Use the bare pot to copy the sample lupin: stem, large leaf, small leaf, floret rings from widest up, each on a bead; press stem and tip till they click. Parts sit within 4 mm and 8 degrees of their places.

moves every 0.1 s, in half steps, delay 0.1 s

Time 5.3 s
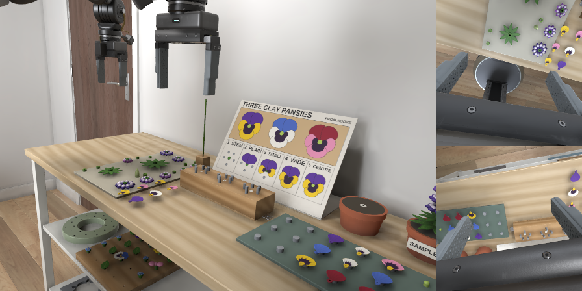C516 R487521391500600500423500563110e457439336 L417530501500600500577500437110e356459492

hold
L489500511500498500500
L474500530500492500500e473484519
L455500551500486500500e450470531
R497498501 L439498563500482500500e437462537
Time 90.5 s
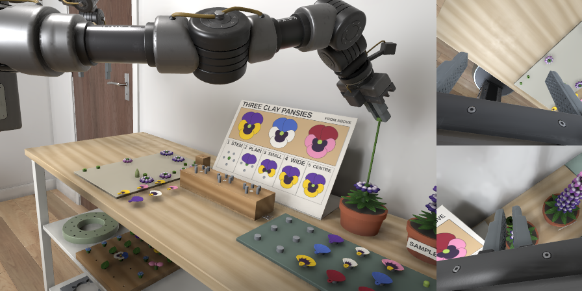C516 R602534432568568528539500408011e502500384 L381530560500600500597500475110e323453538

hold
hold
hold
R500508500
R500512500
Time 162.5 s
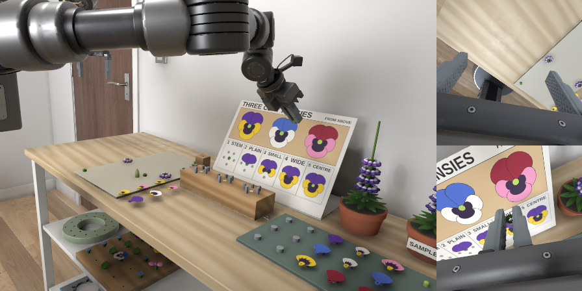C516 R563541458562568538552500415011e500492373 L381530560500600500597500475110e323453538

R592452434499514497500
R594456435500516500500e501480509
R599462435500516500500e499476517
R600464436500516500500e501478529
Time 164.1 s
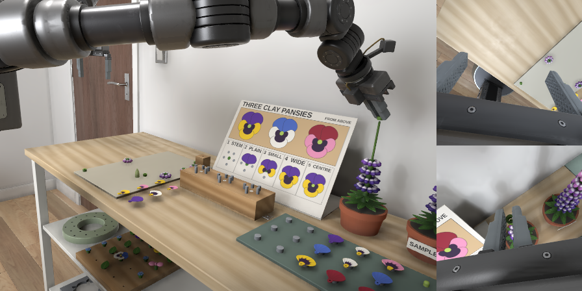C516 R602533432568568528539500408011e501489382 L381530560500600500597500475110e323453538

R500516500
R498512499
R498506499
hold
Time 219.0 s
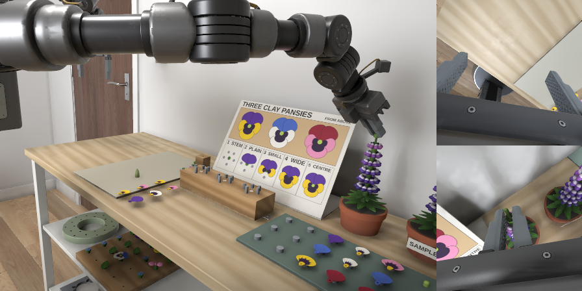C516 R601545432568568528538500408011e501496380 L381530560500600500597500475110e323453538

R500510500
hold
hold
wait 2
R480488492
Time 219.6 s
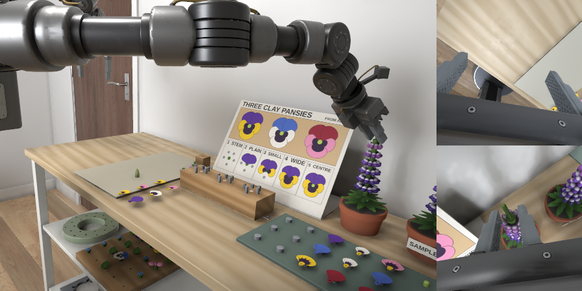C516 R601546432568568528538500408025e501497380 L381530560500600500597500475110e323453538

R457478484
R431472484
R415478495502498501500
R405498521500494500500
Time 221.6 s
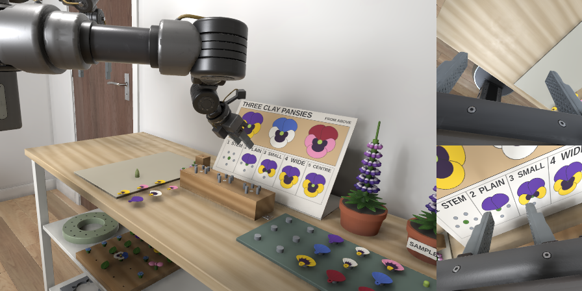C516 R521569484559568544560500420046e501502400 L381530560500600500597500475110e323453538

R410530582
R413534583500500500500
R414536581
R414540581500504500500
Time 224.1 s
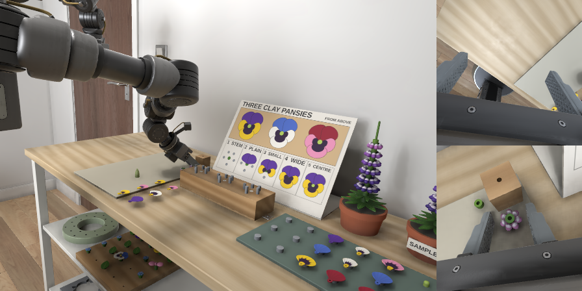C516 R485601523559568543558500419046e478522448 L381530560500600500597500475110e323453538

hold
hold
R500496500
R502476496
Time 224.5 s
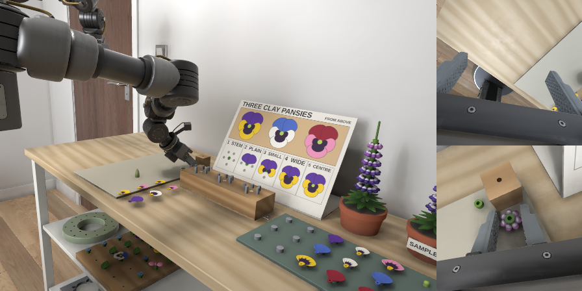C516 R485601523559568543558500419031e478522448 L381530560500600500597500475110e323453538

R506452492
R522432474500498500504
R537422453500496500500
R554422434500492500500
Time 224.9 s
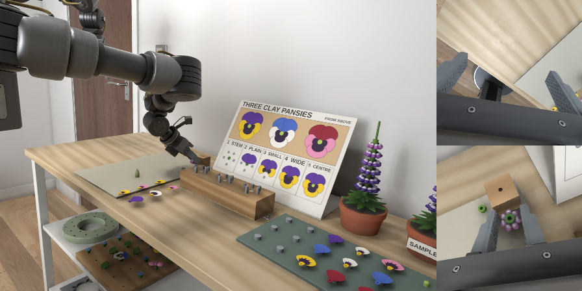C516 R488592520559568544559500419031e483515442 L380530560500600500597500475110e323453538

R561428426500490500500
R568434420500490500500
R569436418500490500500e557450379
R572440415500492500500e550452374
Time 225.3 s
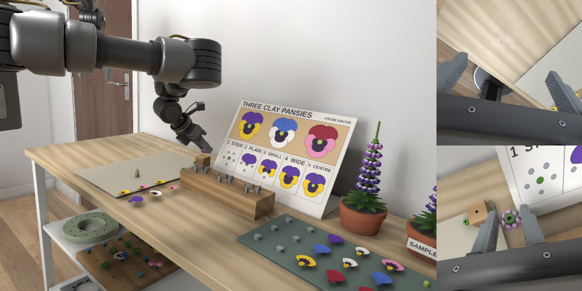C516 R499578505556568547564500423031e495506422 L381530560500600500597500475110e323453538

R575444414499492502500e538460366
R577446415e529476367
R573446418500496500500e518482373
R575444419e511480381
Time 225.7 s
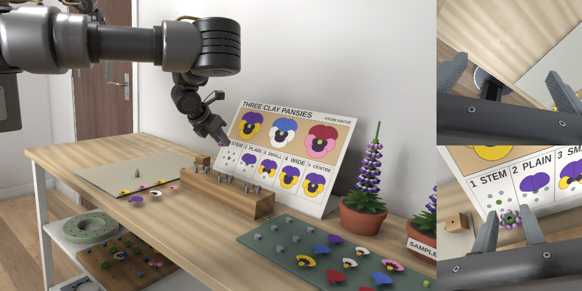C516 R515566487554568550568500426031e501499397 L381530560500600500597500475110e323453538

R576450417
R579448420500502500500
R584448424500504500500
R586446430500506500500
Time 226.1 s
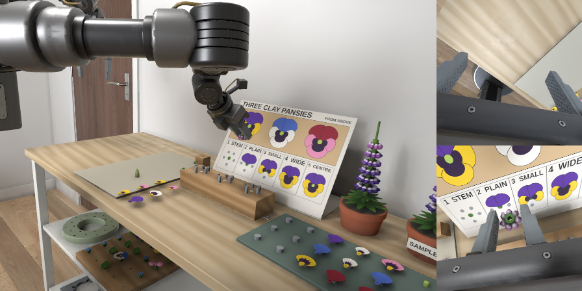C516 R531556472554568549567500426031e501497376 L381530560500600500597500475110e323453538

R589444433500508500500
R592442436500510500500
R596440440500512500500
R598440448500512500500e495478485
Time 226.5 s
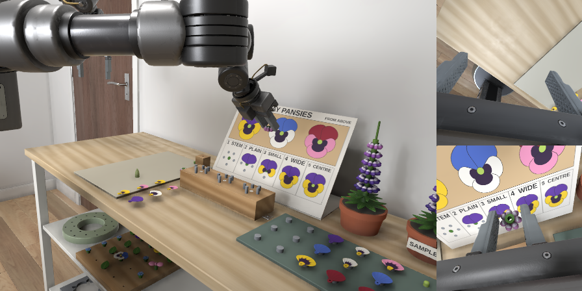C516 R548545459557568546563500422031e499496366 L381530560500600500597500475110e323453538

R602438452498514499500e495476496
R603440450499516497500
R602448447498520499500
R601452445500522500500
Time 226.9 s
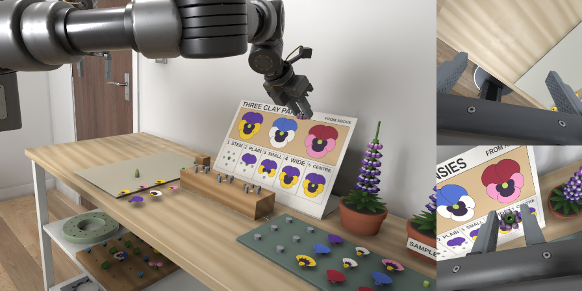C516 R565535451560568541556500417031e499492367 L381530560500600500597500475110e323453538

R603454445500522500500
R606458444501524498500
R607466445499524497500
R601486451499518497500
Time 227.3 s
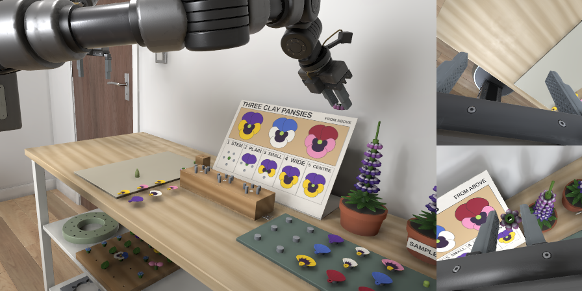C516 R585527440565569532544501410031e500488374 L381530560500600500597500475110e323453538

R589506459
R561526469
R534534482
R511526494
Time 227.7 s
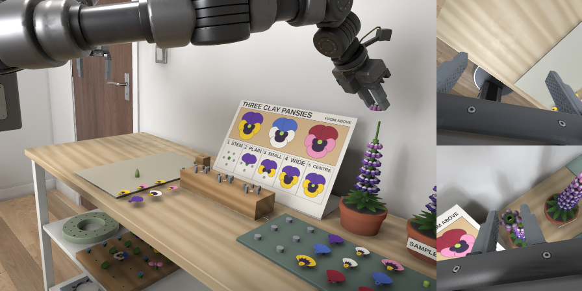C516 R600528432567568528539500408031e501488383 L381530560500600500597500475110e323453538

hold
hold
hold
R500500500
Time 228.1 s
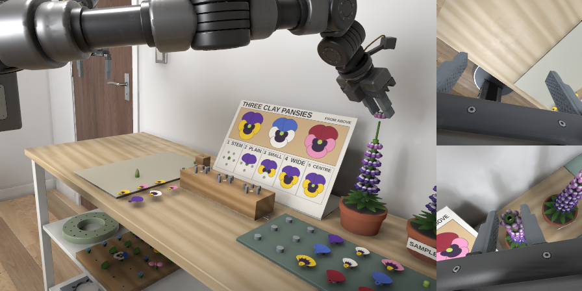C516 R601531432568568528538500408031e501489383 L381530560500600500597500475110e323453538

hold
R502504501
R501508503
R501514503
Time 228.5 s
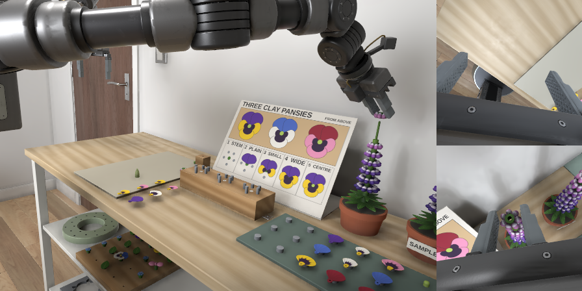C516 R602532432568568528539500408031e501490383 L381530560500600500597500475110e323453538

R500518500
R500514500
hold
hold
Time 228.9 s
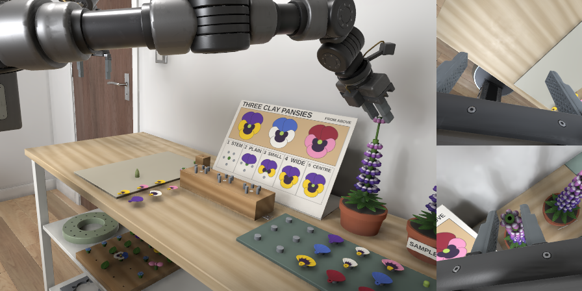C516 R602534432568568528538500408031e501491383 L381530560500600500597500475110e323453538

hold
R498524499
R498548499
R499556497
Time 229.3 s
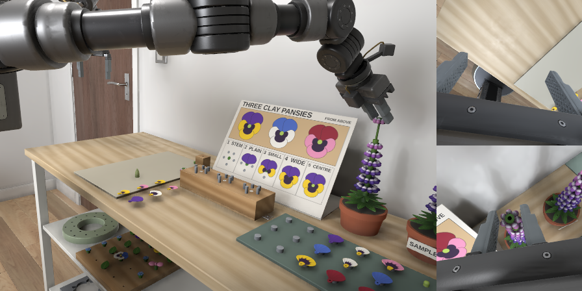C516 R601537432568568528538500408031e501493382 L380530560500600500597500475110e323453538

R500540500502500501515
R500520500500500500514
hold
R498500499
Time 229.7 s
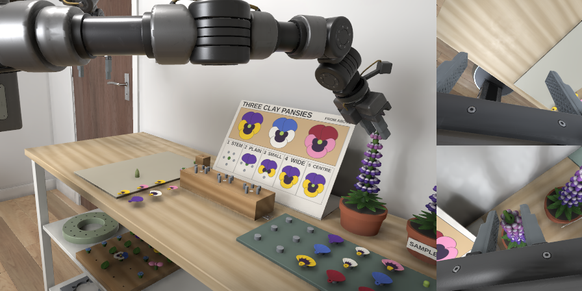C516 R602544432568568528538500408038e501496381 L381530560500600500597500475110e323453538

hold
hold
hold
hold
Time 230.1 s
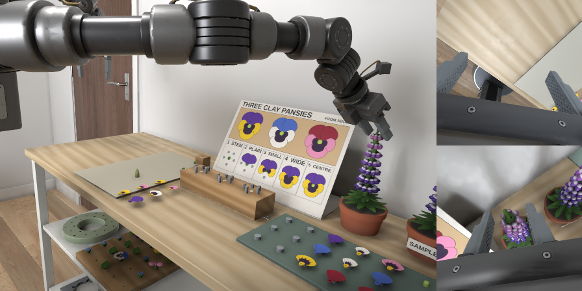C516 R602544432568568528538500408045e501496381 L381530560500600500597500475110e323453538

hold
R481488494
R460478488
R435472484e487490417
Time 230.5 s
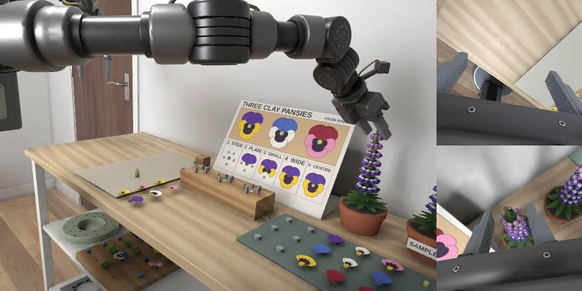C516 R597542431568568528538499408045e501495376 L381530560499600500597500475110e323453538

R420478490502498501500e487492421
R405500515502492501500
R400522538499486502503
R399538560499482502500
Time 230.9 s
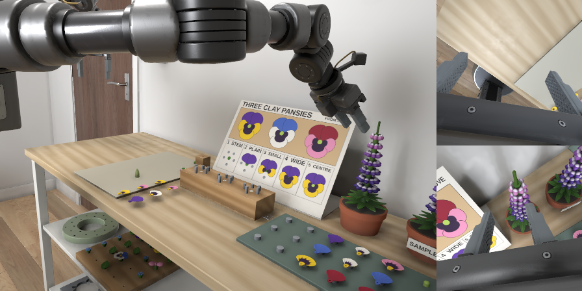C516 R582541433567568531542500409045e498496362 L380530560500600500597500475110e323453538

R404546568499480502493
R409550573500480500500
R413550574500482500487
R413552579500482500500
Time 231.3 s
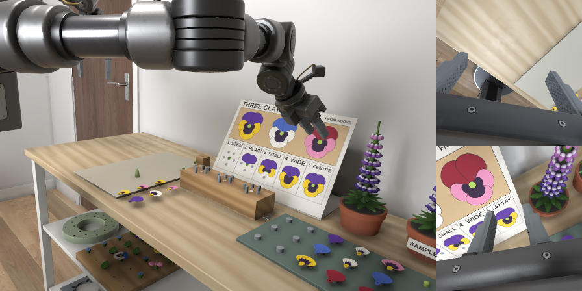C516 R564550446563568539553499415033e498499361 L381530560500600500597500475110e323453538

R414554581499484502495e511508537
R413552583499486502500e510502548
R413546579502488501497
R417538574502490501500
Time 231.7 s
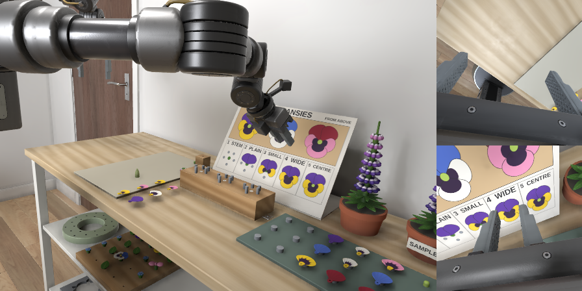C516 R545561463558568545561500421025e500500370 L381530560500600500597500475110e323453538

R427532565500492500496
R437526558500494500500
R439524553500494500500
R429524561
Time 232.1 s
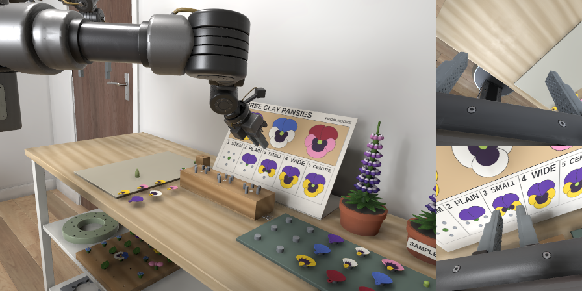C516 R535566473556568547564500423021e501502380 L381530560500600500597500475110e323453538

R418528572500496500500
R412532582e497504605
R412534582
R412532580
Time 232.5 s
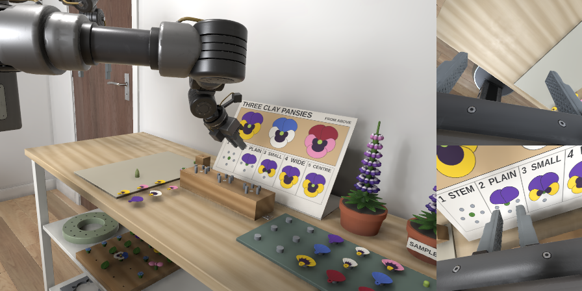C516 R516572490556568548566500424021e501503398 L381530560500600500597500475110e323453538

R412534576499502502500
R412534576500504500500
R413536579500506500500
R414540581500506500500e446524629
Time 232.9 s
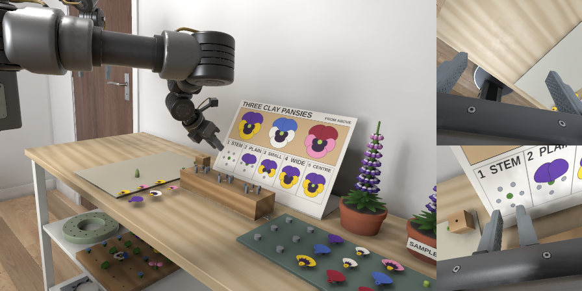C516 R500579505556568547564500423021e495508421 L381530560500600500597500475110e323453538

R416540582500508500500
R420542584500510500500
R424544583500510500500
R432546584500508500500
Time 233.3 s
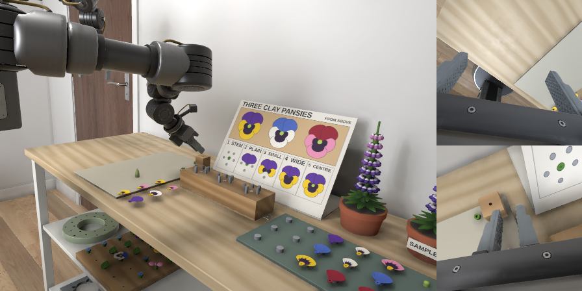C516 R485588521559568543559500419021e482514445 L381530560500600500597500475110e323453538

R440548581500506500500
R463548569
R489542552
R515534532
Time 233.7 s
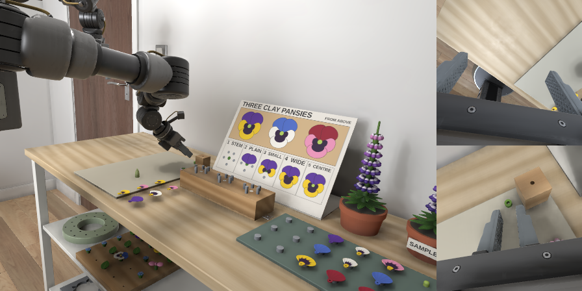C516 R478596533560568541557500418021e469521457 L380530560500600500597500475110e323453538

R525524517
R521514507
hold
hold
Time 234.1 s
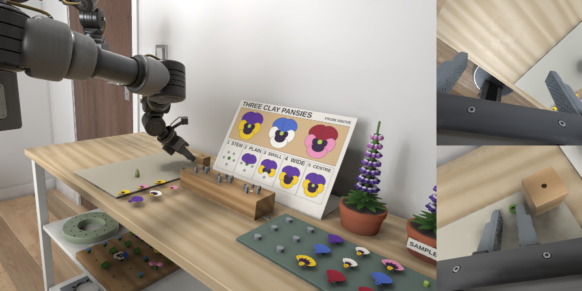C516 R482599535560568542557500418021e468522457 L381530560500600500597500475110e323453538

hold
R507504499
R513508499
R517512501
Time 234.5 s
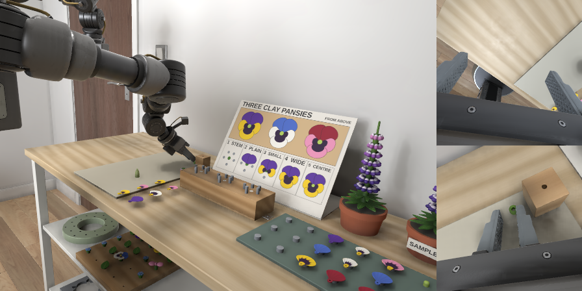C516 R483600535560568542557500418021e469522457 L381530560500600500597500475110e323453538

R514510504
R510508506
R510504506
R508502506
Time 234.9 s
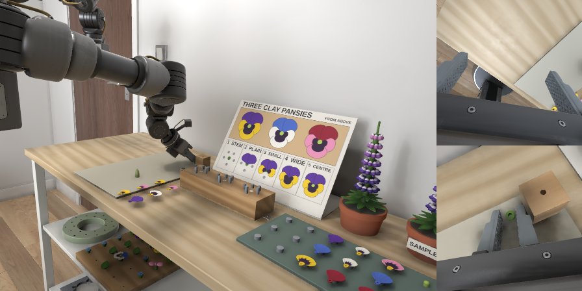C516 R485601536560568542557500418021e468523457 L381530560500600500597500475110e323453538

R505500504
hold
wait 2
R500500500500500500487
hold
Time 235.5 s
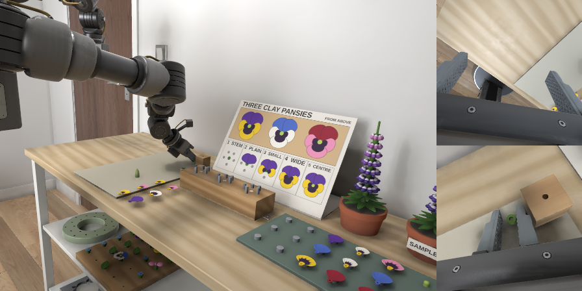C516 R486602537560568542557500418021e468523457 L381530560500600500597500475110e323453538

hold
hold
hold
hold
R493488497
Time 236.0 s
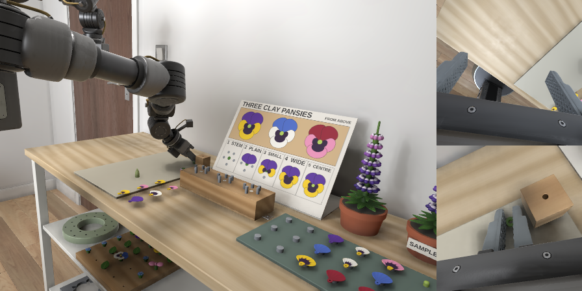C516 R486602537560568542557500418011e468523457 L381530560500600500597500475110e323453538

R482470490
R483448478
R496434457
R517426438500494500500e559448451
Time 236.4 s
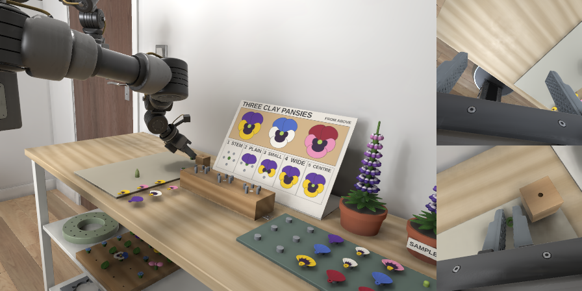C516 R483593533560568542557500418011e472519455 L381530560500600500597500475110e323453538

R538428425500486500500
R554432418498480499500
R561434415498478499500
R563434416500480500500
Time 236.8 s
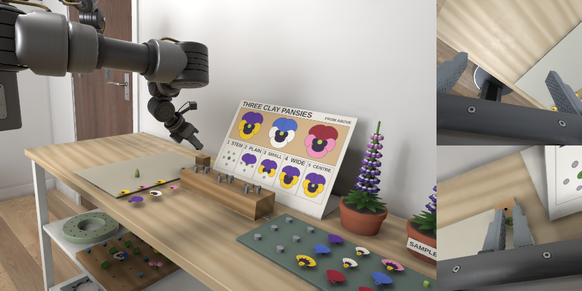C516 R493578516554568549567500426011e487508437 L381530560500600500597500475110e323453538

R564438414500482500500
R566442415499484502500
R571444417499486502500
R575442419500490500500
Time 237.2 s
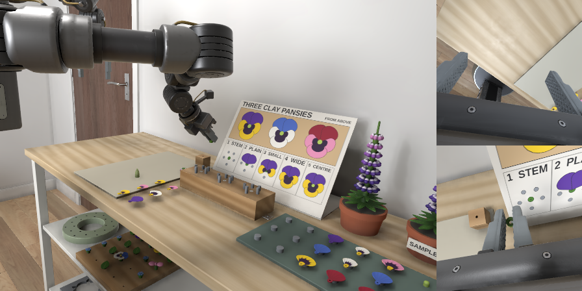C516 R506567500549568554574500433011e499501411 L381530560500600500597500475110e323453538

R575440419500492500500e522472375
R574440420500494500500e510474378
R577442419e504476387
R580446423500500500500
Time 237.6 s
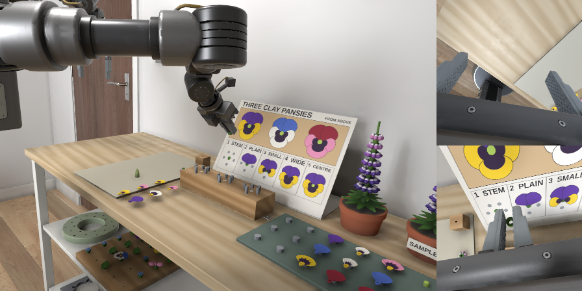C516 R519557487547568556577500436011e502496388 L381530560500600500597500475110e323453538

R584448422500504500500
R587450426500506500500
R586454428500508500500
R589456433500510500500
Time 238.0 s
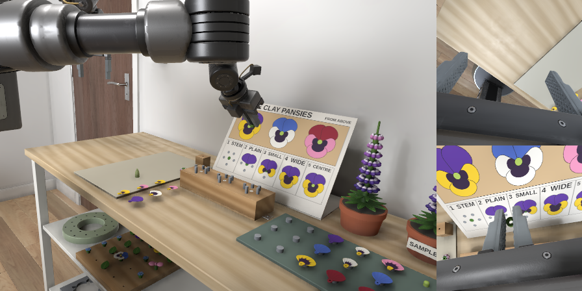C516 R537546470549568554574500433011e500495372 L381530560500600500597500475110e323453538

R593458437500512500500
R598458441500516500500
R602458443501518498500
R603458441499522497500e496484494
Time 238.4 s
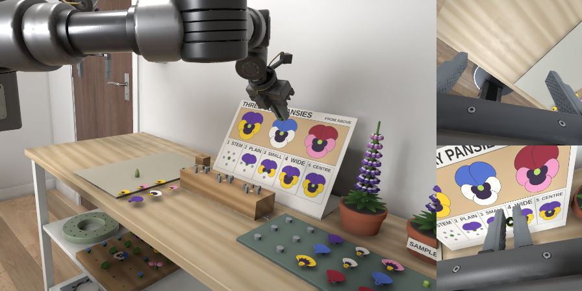C516 R556539459554568549567500426011e499494367 L381530560500600500597500475110e323453538

R604456437498524499500
R603456435500526500500
R604460433500530500500
R608466434499532497500
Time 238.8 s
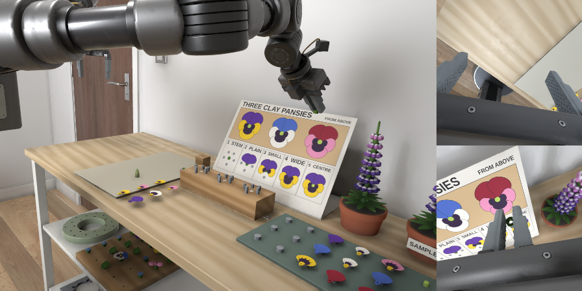C516 R574532448561568541555501417011e499491368 L381530560500600500597500475110e323453538

R609468435499536497500
R606478438498530499500
R600488442500518500500
R579506455
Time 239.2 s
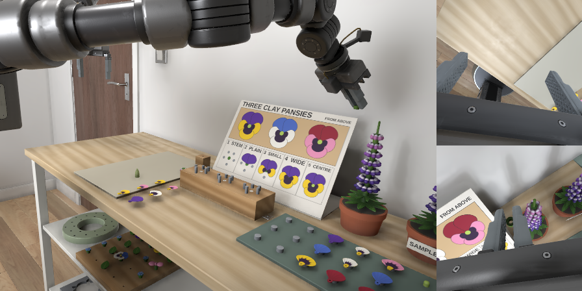C516 R594527436566569529539501408011e500488378 L381530560500600500597500475110e323453538

R553524472
R527528487
R510518498499500497500
hold
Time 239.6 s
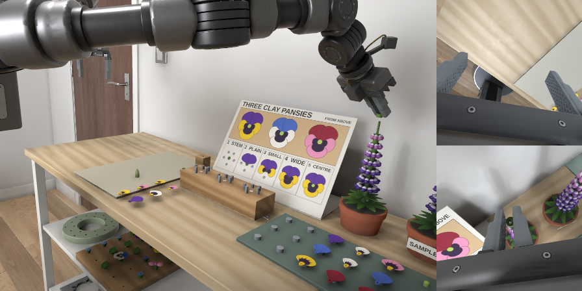C516 R602531432567568529539500408011e501489383 L381530560500600500597500475110e323453538

hold
R501500503
R505502504
R505506504
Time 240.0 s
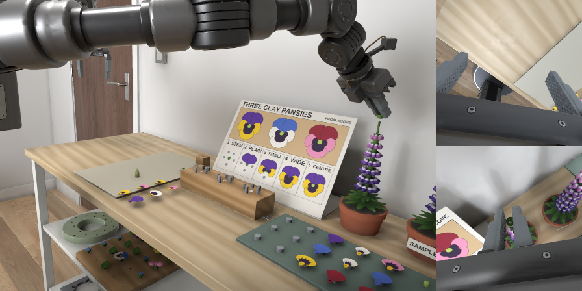C516 R602532432568568528539500408011e501489384 L381530560500600500597500475110e323453538

R502508501
R500512500
R498514499
R500512500
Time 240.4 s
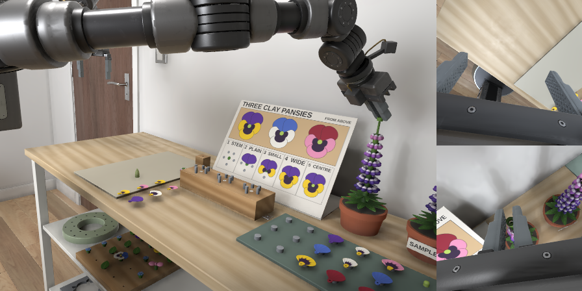C516 R602534432568568528539500408011e501490384 L381530560500600500597500475110e323453538

R500506500
hold
hold
hold
R501514498
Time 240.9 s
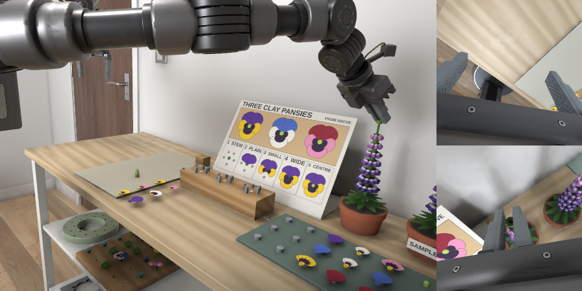C516 R602534432568568528539500408011e501491384 L381530560500600500597500475110e323453538

R501530498
R501534498
R500526500500500500514
R500514500
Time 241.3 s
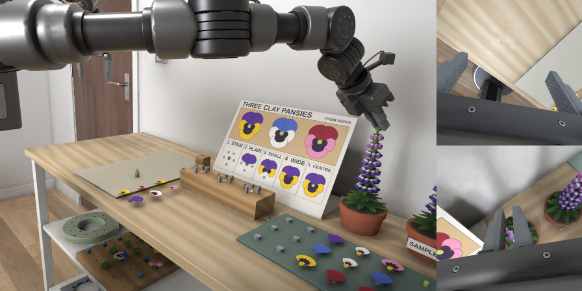C516 R603540432568568528539500408012e501494383 L381530560500600500597500475110e323453538

hold
hold
hold
hold
R479488493
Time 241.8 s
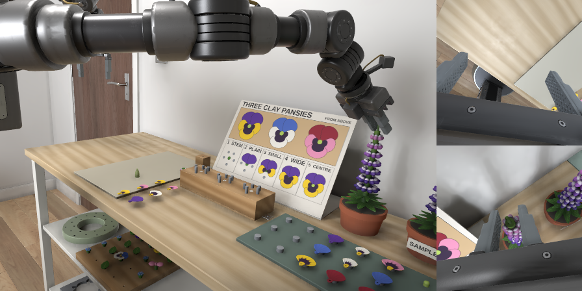C516 R603541432568568528539500408025e501494383 L381530560500600500597500475110e323453538

R455478488e495488435
R430474486e490490414
R413480496e486494418
R402500522500494500500e488510434
